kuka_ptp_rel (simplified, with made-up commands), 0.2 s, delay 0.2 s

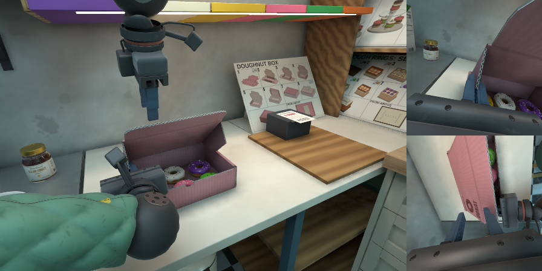R joints 133 18 -121 105 -72 65 -9, 751 39 236, 31 -3 -95, -95 10 -31, 40. L joints 105 39 -124 128 -5 -80 117, 781 100 100, 99 -9 -9, -9 -100 2, 2. Torso joints 564. Base. Camera 335 164 354, 78 -47 -40, -53 -85 -4

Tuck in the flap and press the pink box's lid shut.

R: PTP_REL {A1 -0.16, A2 0.10, A3 -0.04, A4 0.26, A5 0.30, A6 -0.02, A7 -0.02}
R: GRIP(40.8)
L: GRIP(0.0)
